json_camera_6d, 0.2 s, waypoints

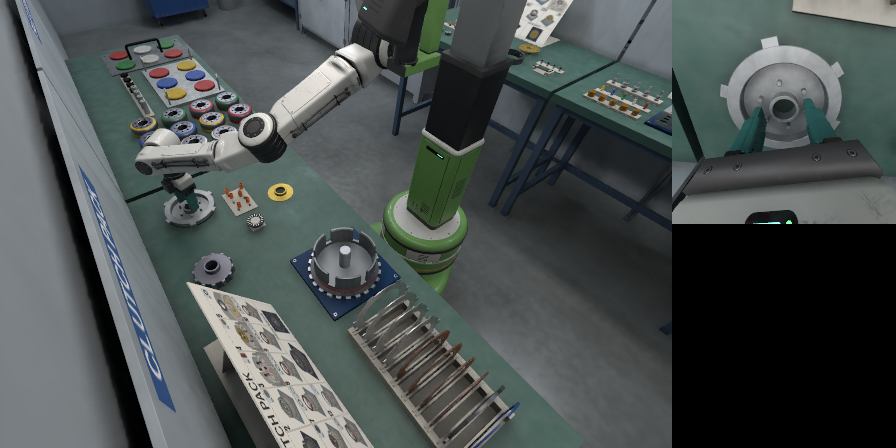R -483 -71 1151, 0 66 75, 79 46 -40, 54. Base. Camera 1721, 1 -66 -75
{"arm": {"position": [-0.483, -0.071, 1.151], "rotation": [0.609, -0.596, 0.523, 0.793, 0.461, -0.399], "gripper": 0.054}, "base": [0.000, 0.000, 0.000]}

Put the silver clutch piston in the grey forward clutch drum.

{"arm": {"position": [-0.483, -0.067, 1.155], "rotation": [0.616, -0.589, 0.522, 0.787, 0.471, -0.397], "gripper": 0.054}, "base": [0.000, 0.000, 0.000]}
